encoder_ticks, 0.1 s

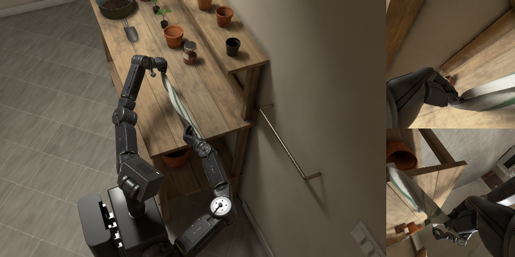R joints 101 -13 -99 73 -18 17 6, 417 370 163, 42 91 -1, -81 36 -46, 0, tips 12 40 104, 19 42 106, 3 41 107, -10 38 102, -23 40 92. L joints 73 82 -29 43 74 -70 -29, 415 781 171, 19 14 -97, -91 -34 -23, 0, tips 10 -40 103, 18 -41 105, 2 -42 107, -10 -38 102, -23 -71 92. Torso joints 642. Camera 22 -661 1623, 22 56 -80, 93 -36 0
3202,1895,921,2873,1848,2244,2122,0,12,40,104,19,42,106,3,41,107,-10,38,102,-23,40,92,2881,2986,1715,2534,2892,1249,1716,0,10,-40,103,18,-41,105,2,-42,107,-10,-38,102,-23,-71,92,642

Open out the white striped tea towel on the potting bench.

3178,1894,894,2952,1722,2196,2136,0,19,76,78,14,17,91,5,27,98,-10,38,102,-23,41,92,2724,3086,1652,2550,3130,1278,1668,0,19,-74,79,15,-18,91,5,-26,98,-10,-38,102,-23,-71,92,642
